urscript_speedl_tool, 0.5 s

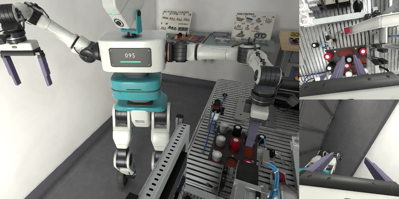R -488 352 742, 0 100 0, -99 0 12, 128. L 351 538 568, 0 100 0, -43 0 -90, 34. Base. Camera 716, -2 52 85, 100 4 0

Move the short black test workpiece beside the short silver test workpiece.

speedl(in_tool([0.000, 0.000, 0.000, 0.00, 0.00, 0.00]), a=5) # right
rq_move(0) # right
speedl(in_tool([-0.076, 0.122, 0.027, 0.00, 0.00, 0.00]), a=5) # left
rq_move(208) # left
set_base([0.000, 0.000, 0.000])
